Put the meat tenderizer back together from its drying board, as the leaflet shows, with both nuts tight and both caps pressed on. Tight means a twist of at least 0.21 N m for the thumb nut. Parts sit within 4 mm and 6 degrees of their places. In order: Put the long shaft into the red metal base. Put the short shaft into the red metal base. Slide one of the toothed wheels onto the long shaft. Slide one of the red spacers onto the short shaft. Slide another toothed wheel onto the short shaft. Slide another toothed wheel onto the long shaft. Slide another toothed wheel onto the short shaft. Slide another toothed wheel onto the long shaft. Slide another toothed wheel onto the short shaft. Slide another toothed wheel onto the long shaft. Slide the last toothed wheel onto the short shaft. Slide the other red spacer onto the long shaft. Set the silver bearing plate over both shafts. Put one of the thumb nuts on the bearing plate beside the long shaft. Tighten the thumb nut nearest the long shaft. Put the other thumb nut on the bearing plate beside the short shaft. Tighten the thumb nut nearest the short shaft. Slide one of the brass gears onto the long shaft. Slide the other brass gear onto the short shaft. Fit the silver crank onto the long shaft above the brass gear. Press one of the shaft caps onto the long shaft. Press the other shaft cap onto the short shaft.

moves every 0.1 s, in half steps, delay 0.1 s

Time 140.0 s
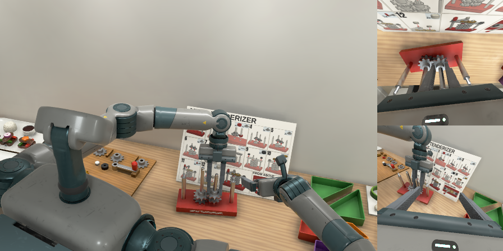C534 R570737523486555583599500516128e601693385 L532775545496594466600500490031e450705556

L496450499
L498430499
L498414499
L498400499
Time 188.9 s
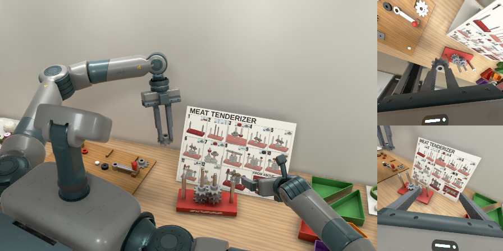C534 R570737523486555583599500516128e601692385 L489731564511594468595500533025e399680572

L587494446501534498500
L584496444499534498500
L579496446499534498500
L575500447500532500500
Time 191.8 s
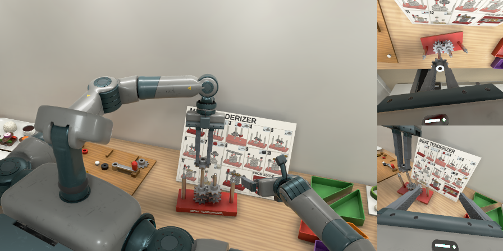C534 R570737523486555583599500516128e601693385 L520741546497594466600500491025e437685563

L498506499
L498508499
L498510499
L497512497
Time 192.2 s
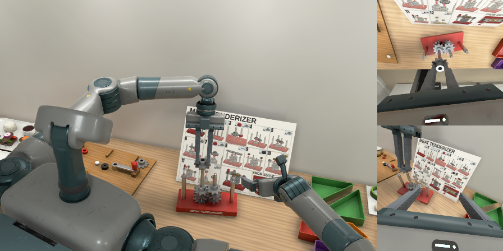C534 R570737523486555583599500516128e601693385 L520742546497594466600500491025e437685563

L497512497
L498512499
L498512499
L496512501
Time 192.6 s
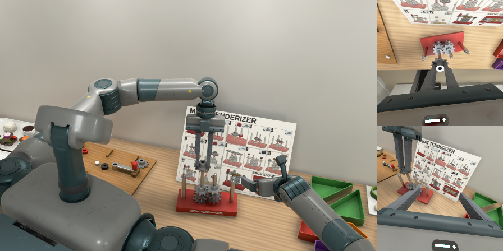C534 R570737523486555583599500516128e601693385 L520744546497594466600500491025e437686563

L496512499
L496512499
L496512499
L496512499
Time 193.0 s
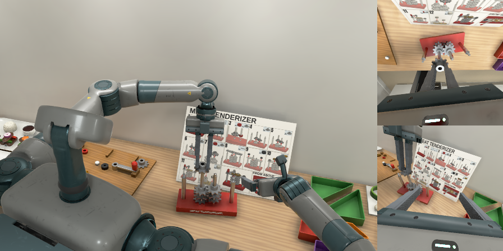C534 R570737523486555583599500516128e601693385 L520747546497594466600500491025e437688563

L496512499
L498508499
L498506499
hold
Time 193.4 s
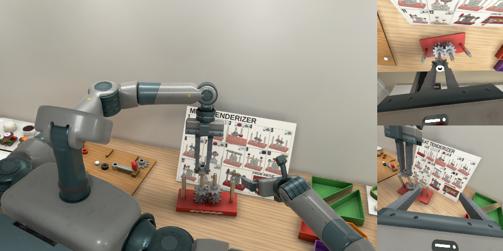C534 R570737523486555583599500516128e601693385 L520749546497594466600500491025e437689564

hold
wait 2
L498500499
L498504499
L498508499
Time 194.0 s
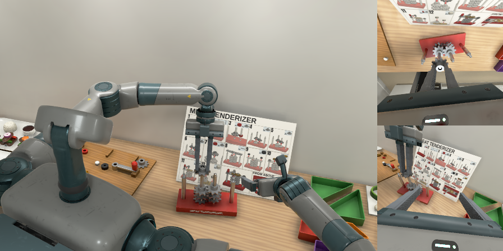C534 R570737523486555583599500516128e601693385 L520749546497594466600500491025e437689563

L498514499
L498520499
L498528499
L498534499
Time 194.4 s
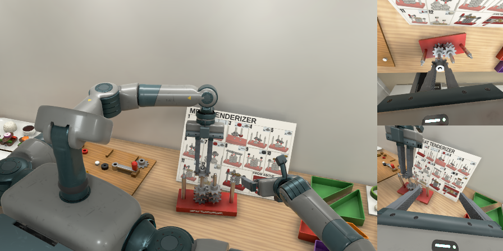C534 R570737523486555583599500516128e601693385 L520751546497594466600500491025e437691563

L499538498
L499540498
L499540498
L498540499
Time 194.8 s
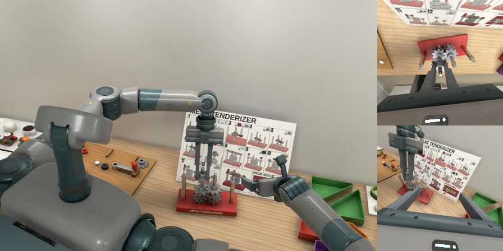C534 R570737523486555583599500516128e601693385 L520757546497594466600500491025e437694563

L498538499
L498532501
L498526499
L496520499
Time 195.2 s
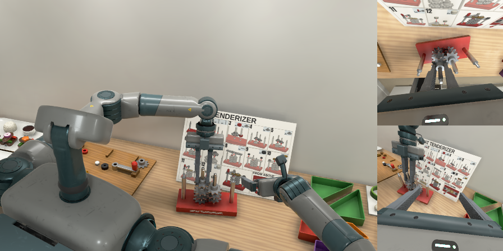C534 R570737523486555583599500516128e601693385 L521764546497594466600500491025e438698563

L496514499
L496506501
hold
hold
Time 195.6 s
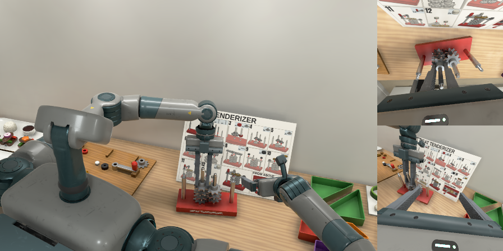C534 R570737523486555583599500516128e601693385 L520767546497594466600500491025e438700563

hold
L498498499500500500515
L498498499500500500506
hold
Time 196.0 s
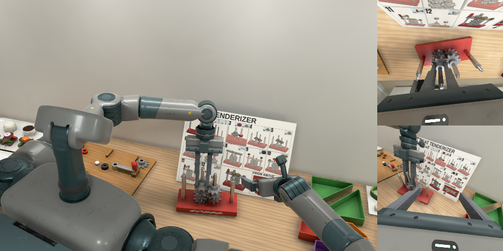C534 R570737523486555583599500516128e601693385 L520767546497594466600500491039e438700563

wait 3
L496492499
L496484499
L496472499
L498458499
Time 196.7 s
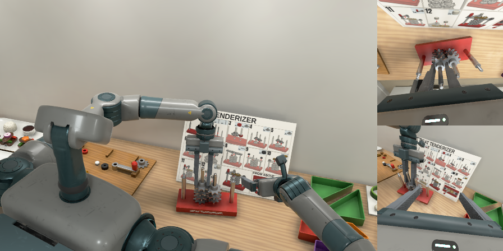C534 R570737523486555583599500516128e601693385 L520766546497594466600500491031e438699563

L497442497
L495426497
L494410500
L491402505500498500500
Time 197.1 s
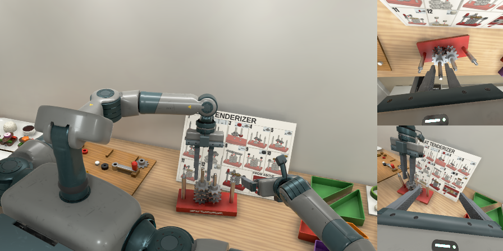C534 R570737523486555583599500516128e601693385 L520759546497594466600500491031e437695563

L486404508500494500500
L479412516500490500500e485448504
L467428523500482500500
L452444531500476500500
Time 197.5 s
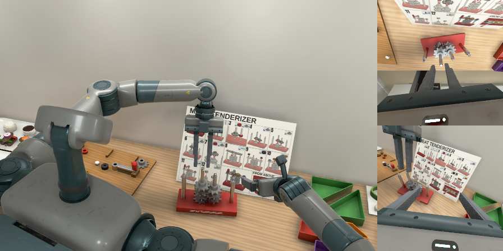C534 R570737523486555583599500516128e601693385 L519744547498594466600500493031e436687564

L437466544500468500500
L429484552498462501500
L423496560498458501500
L418502565498454501500
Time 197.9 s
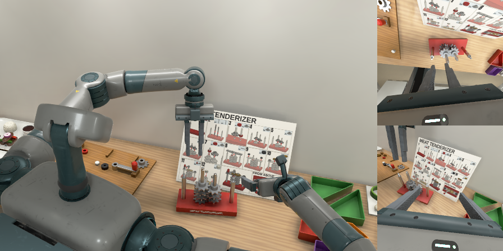C534 R570737523486555583599500516128e601692385 L511737553503594467600500509031e425683568

L417506568500454500500
L419508567500454500500
L421512562500454500500e400504514
Re501508504 L424514558500452500500
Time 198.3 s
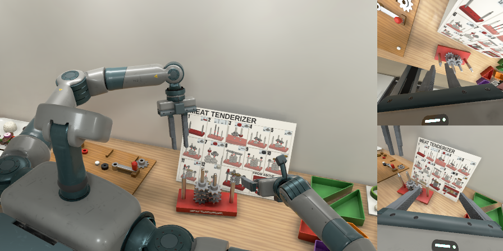C534 R570737523486555583599500516128e601692385 L499738563511594468594500533031e408684572

L431518552500452500500e410506505
L437524544500452500500
L450524536500454500500
L456528530500454500500
